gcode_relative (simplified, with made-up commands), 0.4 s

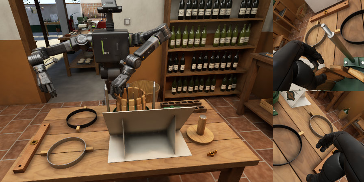R 457 -360 207, -6 10 -99, 89 45 0, 64, tips 15 5 124, 23 86 125, 6 84 125, -10 40 66, -21 39 60. L 539 43 204, 1 -2 -100, -52 86 -3, 23, tips 15 -27 124, 24 -65 126, 5 -65 125, -10 -42 58, -22 -40 53. Base. Camera 1398 84 664, -89 7 -45, 9 100 -2

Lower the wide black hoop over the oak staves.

T1 G91 G1 X28.6 Y20.2 Z-80.8 A3.9 B1.8 C-8.1 S56.5
T1 M100 (thumb) 0.0 0.9 -0.1
T1 M100 (index) 1.0 0.7 0.0
T1 M100 (middle) 0.0 3.3 0.9
T1 M100 (ring) 0.1 0.8 0.3
T2 G91 G1 X-9.1 Y-21.3 Z69.6 A-0.8 B2.3 C13.9 S55.8
T2 M100 (thumb) -0.4 20.0 0.0
T2 M100 (index) 0.0 -20.5 -0.2
T2 M100 (middle) 0.0 -21.0 0.0
T2 M100 (ring) 0.1 1.7 4.5
T2 M100 (little) 1.1 1.6 4.7
